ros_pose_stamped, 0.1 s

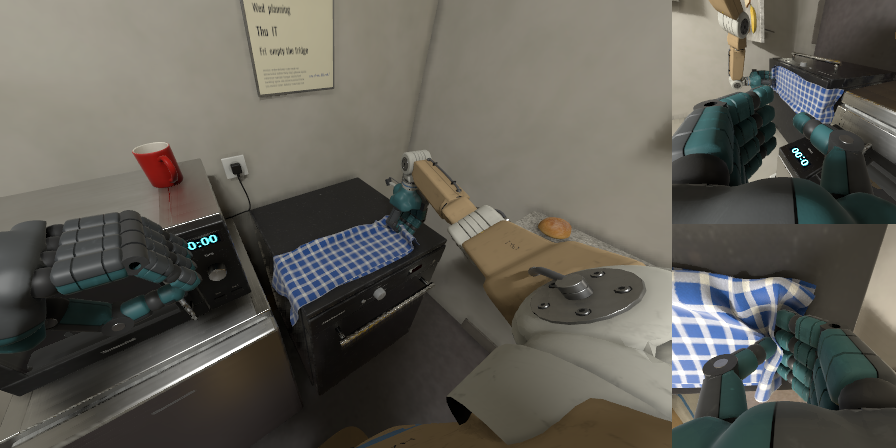R 550 -629 30, 2 -5 -100, 0 -100 5, 0, tips 0 -24 177, 43 -1 181, 14 -1 181, -14 -1 181, -43 -1 181. L 392 47 340, 8 -85 -52, -10 51 -86, 26, tips 0 27 180, 43 -24 183, 14 -24 183, -14 -24 183, -43 -24 183. Head -31 39. Camera 96 -48 604, 66 -40 -63, -52 -85 0
right_pose: {position: {x: 0.5496, y: -0.6293, z: 0.0301}, orientation: {x: 1.000, y: 0.000, z: 0.008, w: 0.027}}
right_gripper: {position: 0.0000}
right_thumb: {thumb_x: 0.0000, thumb_y: -0.0241, thumb_z: 0.1772}
right_index: {index_x: 0.0427, index_y: -0.0013, index_z: 0.1814}
right_middle: {middle_x: 0.0142, middle_y: -0.0013, middle_z: 0.1814}
right_ring: {ring_x: -0.0142, ring_y: -0.0013, ring_z: 0.1814}
right_little: {little_x: -0.0427, little_y: -0.0014, little_z: 0.1814}
left_pose: {position: {x: 0.3923, y: 0.0467, z: 0.3395}, orientation: {x: -0.062, y: 0.869, z: -0.491, w: 0.011}}
left_gripper: {position: 0.0260}
left_thumb: {thumb_x: 0.0000, thumb_y: 0.0275, thumb_z: 0.1802}
left_index: {index_x: 0.0427, index_y: -0.0243, index_z: 0.1833}
left_middle: {middle_x: 0.0142, middle_y: -0.0243, middle_z: 0.1833}
left_ring: {ring_x: -0.0142, ring_y: -0.0243, ring_z: 0.1833}
left_little: {little_x: -0.0427, little_y: -0.0243, little_z: 0.1833}
head: {pan: -0.549, tilt: 0.681}

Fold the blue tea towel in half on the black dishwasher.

right_pose: {position: {x: 0.5482, y: -0.6385, z: 0.0425}, orientation: {x: 0.998, y: 0.000, z: 0.023, w: 0.051}}
right_thumb: {thumb_x: 0.0000, thumb_y: -0.0101, thumb_z: 0.1732}
right_index: {index_x: 0.0427, index_y: -0.0048, index_z: 0.1794}
right_middle: {middle_x: 0.0142, middle_y: -0.0047, middle_z: 0.1794}
right_ring: {ring_x: -0.0142, ring_y: -0.0047, ring_z: 0.1794}
right_little: {little_x: -0.0427, little_y: -0.0048, little_z: 0.1794}
left_pose: {position: {x: 0.3914, y: 0.0471, z: 0.3396}, orientation: {x: -0.061, y: 0.868, z: -0.492, w: 0.012}}
left_gripper: {position: 0.0264}
left_thumb: {thumb_x: 0.0000, thumb_y: 0.0275, thumb_z: 0.1803}
left_middle: {middle_x: 0.0142, middle_y: -0.0248, middle_z: 0.1833}
left_ring: {ring_x: -0.0142, ring_y: -0.0248, ring_z: 0.1833}
head: {pan: -0.548, tilt: 0.681}
